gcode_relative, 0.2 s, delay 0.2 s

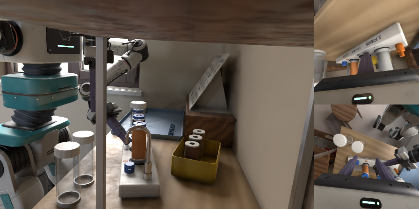R 383 -194 224, 1 0 -100, -32 95 0, 71. L 416 -32 57, 76 -24 -61, 30 95 -1, 0. Base. Camera 707 -806 381, -23 95 -21, 97 24 5

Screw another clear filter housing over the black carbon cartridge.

T1 G91 G1 X-4.6 Y-17.5 Z-3.3 A0.3 B-0.2 C6.0 S71.5
